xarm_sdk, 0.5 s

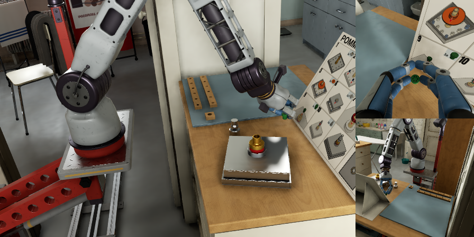R 878 -7 60, 58 43 -70, 60 -80 0, 0, tips 19 -5 146, 18 7 147, -18 17 146, -18 -16 146. Base. Camera 519 -952 600, 2 87 -48, 99 -8 -11
arm.set_servo_cartesian([878.5, -7.1, 59.7, 180.0, -45.9, 36.8])
arm.set_gripper_position(0)
arm.move_thumb(18.5, -5.2, 146.5)
arm.move_index(18.4, 7.3, 146.8)
arm.move_middle(-18.4, 17.2, 146.1)
arm.move_ring(-18.4, -15.8, 146.0)
base.move(0.0, 0.0, 0.0)

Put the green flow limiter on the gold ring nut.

arm.set_servo_cartesian([805.9, -105.2, 110.3, 180.1, -46.1, 66.2])
arm.set_gripper_position(3)
arm.move_thumb(18.5, -2.1, 145.4)
arm.move_index(18.4, 2.4, 144.8)
arm.move_middle(-18.4, 14.0, 145.0)
arm.move_ring(-18.4, -12.5, 144.9)
base.move(0.1, 0.1, 0.0)
